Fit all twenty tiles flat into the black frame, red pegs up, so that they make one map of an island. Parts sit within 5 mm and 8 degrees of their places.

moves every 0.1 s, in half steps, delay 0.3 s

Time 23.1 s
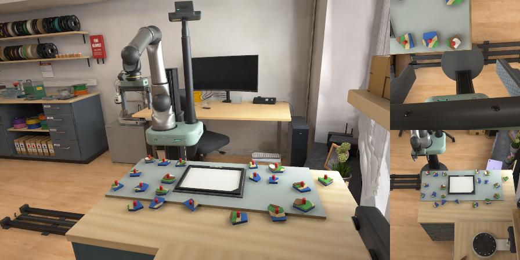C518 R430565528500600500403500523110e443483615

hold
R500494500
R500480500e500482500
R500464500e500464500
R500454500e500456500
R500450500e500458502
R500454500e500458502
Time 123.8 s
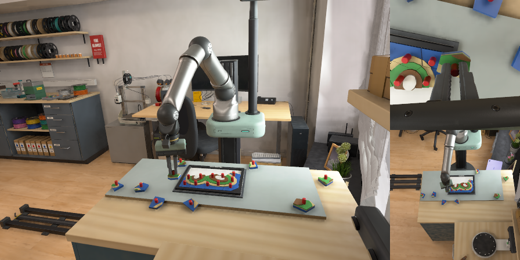C518 R477617470500600499400500498010e508501533

R617500545500510500500
R607506540500508500500
R592512535502506498500
R568518525502506498500
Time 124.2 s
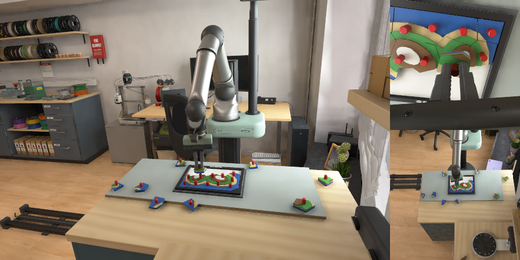C518 R503617480500600500400500506010e522491538

R547522518500504500500
R523520510
R508516503
hold
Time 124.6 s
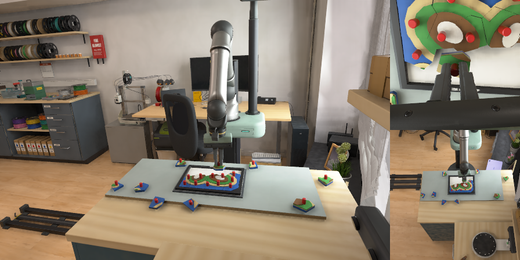C518 R518621487500600500401500510010e530489539

hold
hold
R498502498500502500500
R498506498
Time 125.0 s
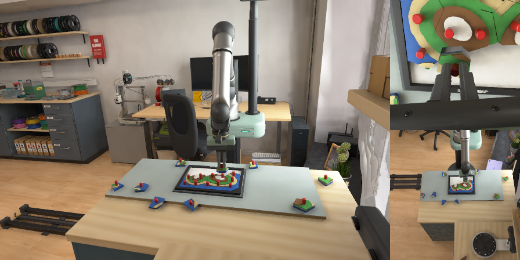C518 R519623487500600500401500510010e530490538

R498510500
R500512500
R500514500
R500514500
R500512500
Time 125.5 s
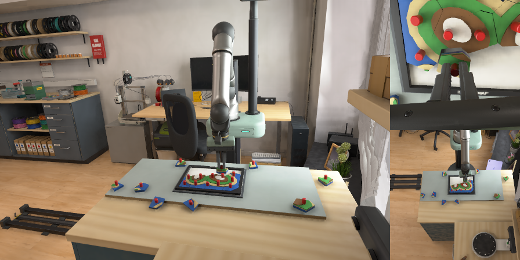C518 R519624487500600500401500511010e530491537

R500512500
R500510498
R500508496
R500506496
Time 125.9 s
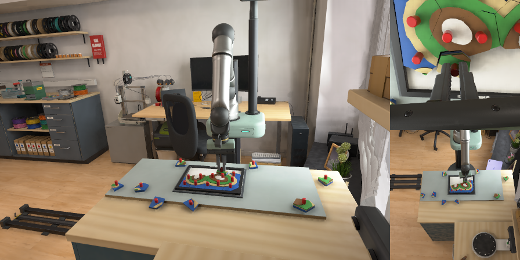C518 R519627487500600500401500511010e530493535

hold
hold
R500502500500500500515
R500502500500500500513
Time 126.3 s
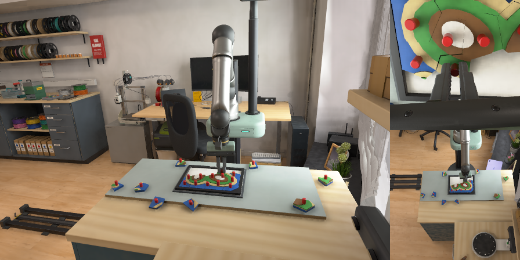C518 R519629486500600500401500511010e530494534

hold
hold
R500498500
R500492500
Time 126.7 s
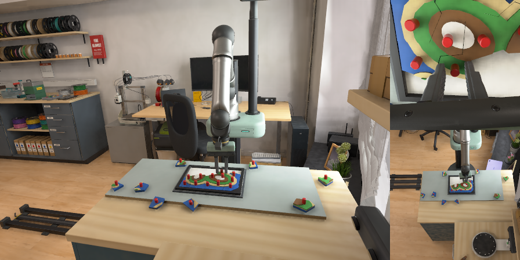C518 R519629486500600500401500511023e530494534

R500484500
R500476500
R504472498
R518476497
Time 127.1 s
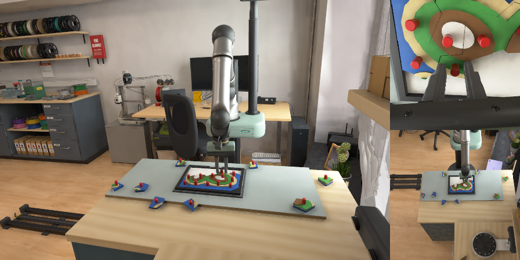C518 R519628486500600500401500511023e530493535

R535482495
R561490491
R585496486
R604500484
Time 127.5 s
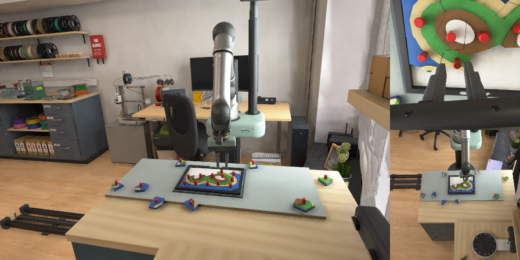C518 R522623486500600500401500511023e533490538

R614500481
R618500481
R620500481
R620500481
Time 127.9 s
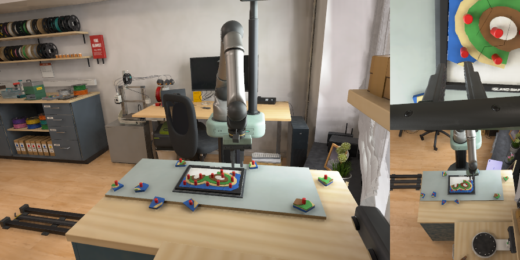C518 R541622483500600500401500511023e545491537

R620500481498502500500
R620500481
R620500481
R620500479
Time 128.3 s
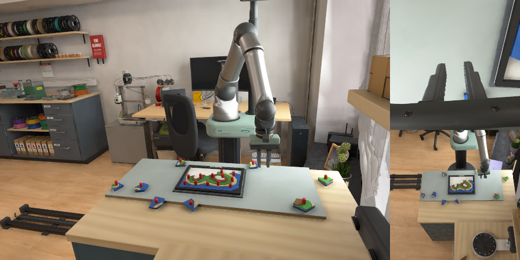C518 R568622479500600500401500512023e559495536

R620502481
R616504483
R610506482500500498500
R591510485
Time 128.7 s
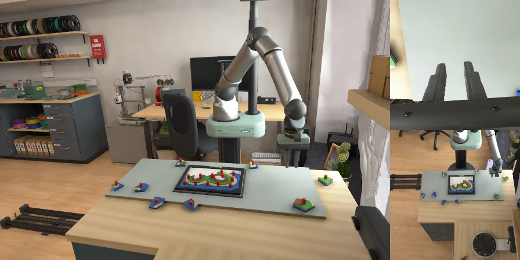C518 R594622475499600500401499512023e573501536

R569514487
R543512493
R522508498
R508504499
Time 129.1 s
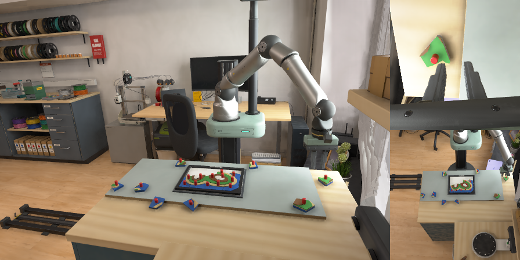C518 R616624472500600500401500512023e583510534

hold
hold
hold
R500508500
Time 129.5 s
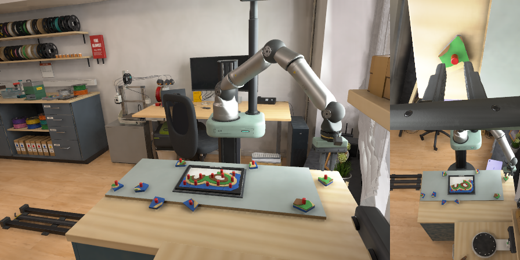C518 R621625471500600500401500512023e585512534

R500520500
R498528500
R498530498
R500526498
R500520500
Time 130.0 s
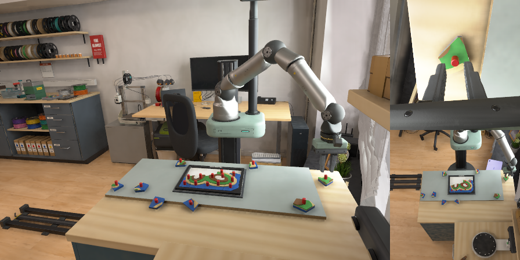C518 R621628471500600500401500512023e585514533

R500512502
hold
R500502500
R500500500500502500476
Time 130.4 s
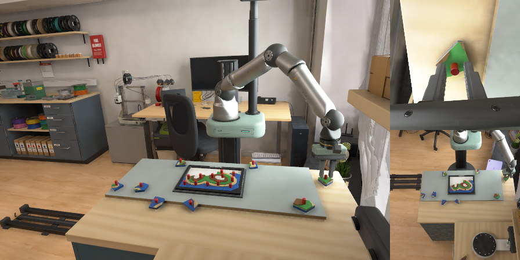C518 R621633471500600500401500512023e586517531

hold
hold
hold
hold
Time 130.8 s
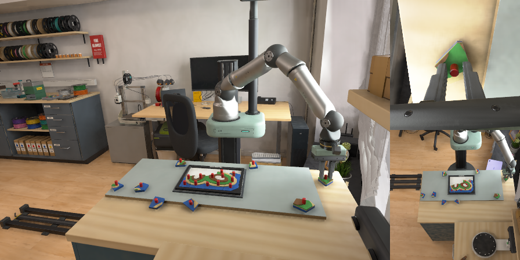C518 R621633471500600500401500513010e586517531

hold
R500484500
R500464500
R500446500
R498438500
R482444503
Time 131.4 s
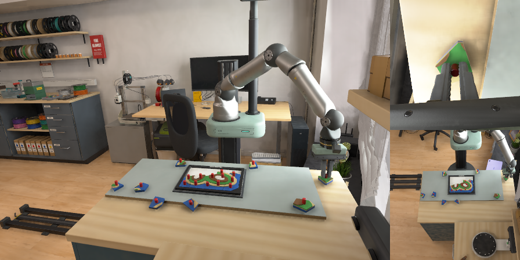C518 R621630471500600500401500513010e585514532

R461456507500504500500
R435478511502508500500
R415492516502512500500
R392500518500514500500
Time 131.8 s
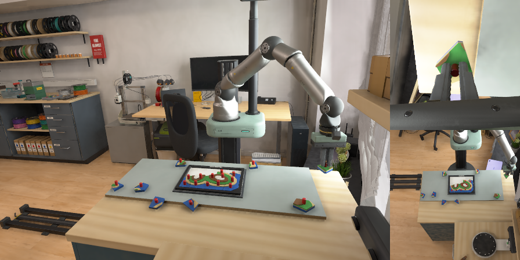C518 R616618471500600499401500514010e581506536

R380500523500514502500
R376500523500514502500e453464512
R378500523500516500500
R378500523502516500500
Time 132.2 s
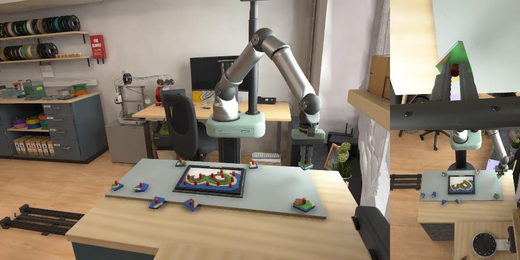C518 R594617475500600500403500524010e571497538

R374500522502514500500
R376500523500514500500
R376500523500516500500
R376500523500516502500
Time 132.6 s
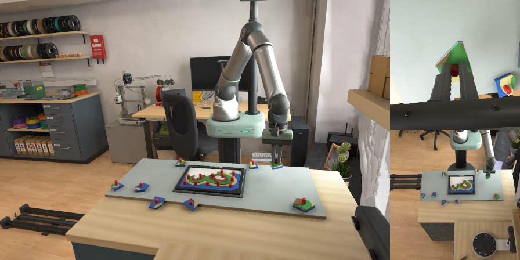C518 R567617480500600500406500535010e558491540

R376500523500516502500
R376500523500516500500
R378500521500514500500
R390506520502514500500
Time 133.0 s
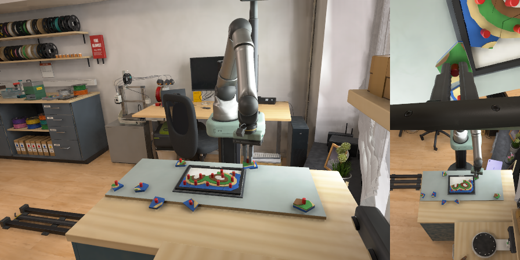C518 R539617485500600500411500546010e545488541

R404512517500512500500
R427518512500508502500
R451522510500506502500
R476520504
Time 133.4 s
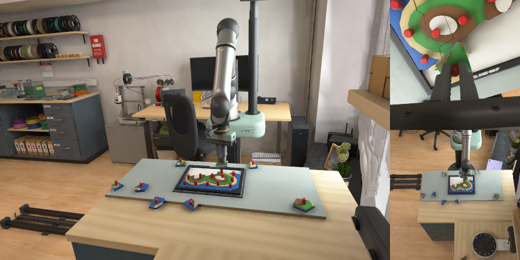C518 R515618489501600500416501555010e533488541

R492514501
R500508500
hold
hold
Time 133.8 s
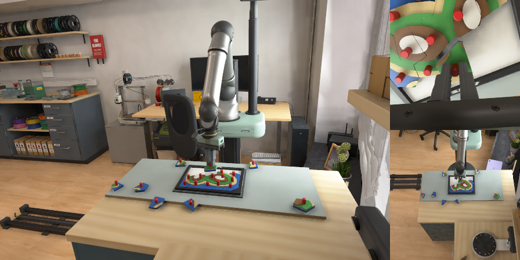C518 R508622490500600500418500557010e529490538

hold
R500502498
R500506498500502500500
R500510500
R500512500
R500512500
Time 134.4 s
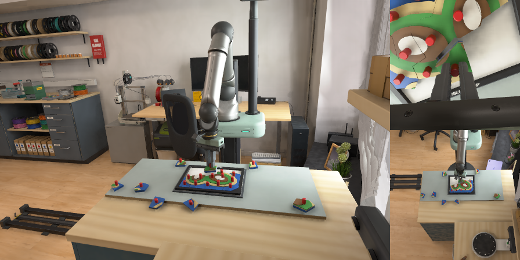C518 R508623490500600500418500557010e529491537

R500512500
R500514500
R500514500
R502510498
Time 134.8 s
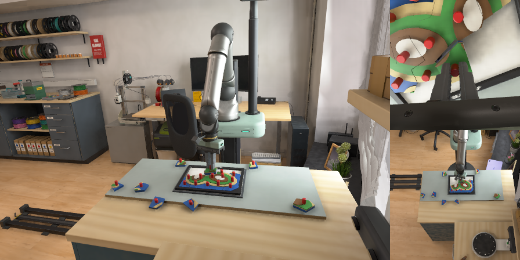C518 R508626490500600500418500558010e529492536

R502506496
R500504496
R500504498
hold
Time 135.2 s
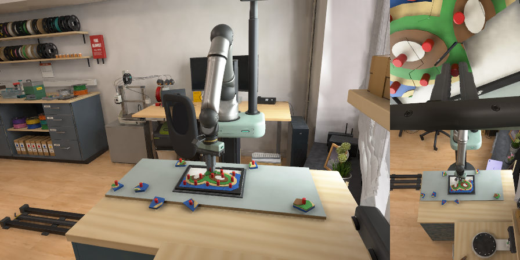C518 R508628489500600500418500558010e528494534

hold
R500500500500500500515
R500500500500500500514
hold
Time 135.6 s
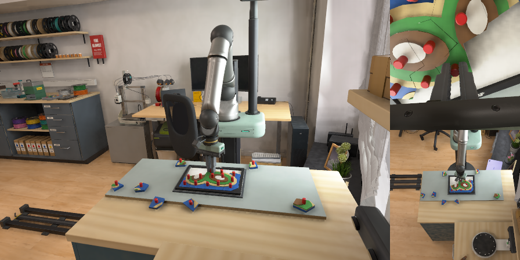C518 R508629489500600500418500558010e528494534

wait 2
R500494500
R500484500
R500474500
R502470498
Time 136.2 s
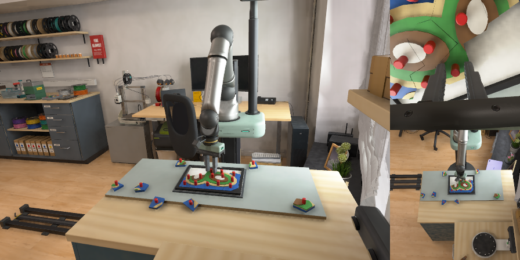C518 R508629489500600500418500558024e528494534

R515474489500504498500
R530482474500508500500
R550490456500514500500
R569496441500520500500
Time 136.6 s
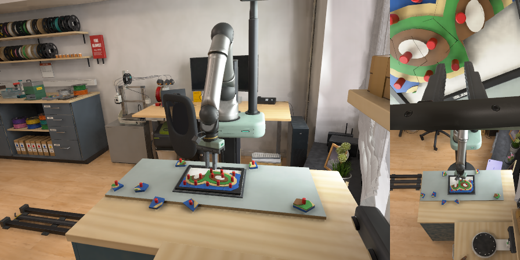C518 R509623489500600500419500558024e530491537

R584500428500526500500
R594502421500528500500
R599502417500528500500
R599500417500528500500
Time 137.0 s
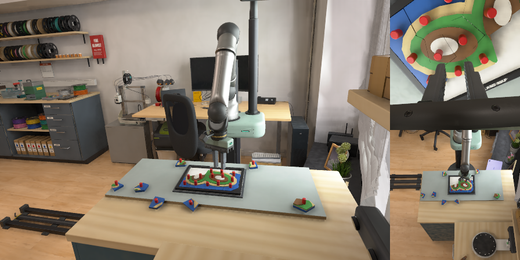C518 R521621478500600500427500568024e540494533

R599500417500528500500
R599500417498528500500
R599500417498528500500
R598500419500528500500
